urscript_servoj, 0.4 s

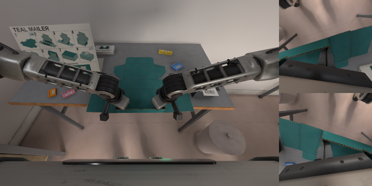R joints 83 35 -114 123 57 -71 -115, 347 -107 65, 20 0 -98, -52 85 -10, 2. L joints 83 33 -114 122 57 -72 -112, 346 99 63, 20 0 -98, 50 86 10, 2. Torso joints 458. Base. Head 0 56. Camera 111 0 519, 56 0 -83, 0 -100 0
servoj([1.4517, 0.6066, -1.9925, 2.1482, 0.9905, -1.2418, -2.0020]) # right
rq_move(250) # right
servoj([1.4400, 0.5713, -1.9848, 2.1344, 0.9906, -1.2569, -1.9539]) # left
rq_move(250) # left
set_torso([0.458])
set_base([0.000, 0.000, 0.0000])
set_head([-0.0016, 0.9784])

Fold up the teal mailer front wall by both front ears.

servoj([1.4680, 0.5928, -2.0132, 2.1528, 0.9915, -1.2278, -2.1085]) # right
rq_move(255) # right
servoj([1.4576, 0.5539, -2.0064, 2.1377, 0.9928, -1.2412, -2.0655]) # left
rq_move(255) # left
